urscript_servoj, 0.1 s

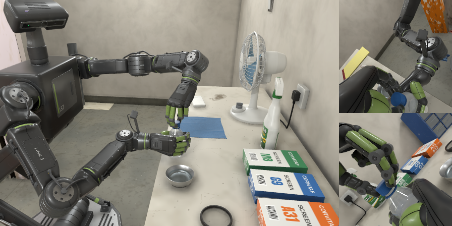R joints 44 32 -69 112 147 65 -15, 568 -47 72, 74 67 -7, 68 -73 6, 0, tips 17 42 118, 21 55 122, 4 55 122, -12 59 122, -27 65 109. L joints 96 -5 -75 32 118 -94 -75, 533 -75 138, 0 0 -100, 46 89 0, 20, tips 14 -30 124, 23 -65 125, 5 -65 125, -10 -43 56, -22 -42 51. Torso joints 277. Camera 593 -877 540, -10 90 -42, 99 11 1
servoj([0.7632, 0.5540, -1.1993, 1.9595, 2.5641, 1.1396, -0.2562]) # right
rq_move(255) # right
set_thumb([0.017, 0.042, 0.118]) # right
set_index([0.021, 0.055, 0.122]) # right
set_middle([0.004, 0.055, 0.122]) # right
set_ring([-0.012, 0.059, 0.122]) # right
set_little([-0.027, 0.065, 0.109]) # right
servoj([1.6754, -0.0907, -1.3137, 0.5624, 2.0544, -1.6393, -1.3043]) # left
rq_move(201) # left
set_thumb([0.014, -0.030, 0.124]) # left
set_index([0.023, -0.065, 0.125]) # left
set_middle([0.005, -0.065, 0.125]) # left
set_ring([-0.010, -0.043, 0.056]) # left
set_little([-0.022, -0.042, 0.051]) # left
set_torso([0.277])

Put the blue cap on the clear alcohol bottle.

servoj([0.7581, 0.5551, -1.2022, 1.9537, 2.5555, 1.1323, -0.2483]) # right
set_thumb([0.019, 0.063, 0.109]) # right
set_index([0.020, 0.044, 0.118]) # right
set_little([-0.028, 0.062, 0.109]) # right
servoj([1.6738, -0.0634, -1.3432, 0.6165, 2.0671, -1.5993, -1.2583]) # left
rq_move(185) # left
set_thumb([0.014, -0.026, 0.124]) # left
set_index([0.023, -0.070, 0.125]) # left
set_middle([0.004, -0.069, 0.125]) # left
set_torso([0.281])
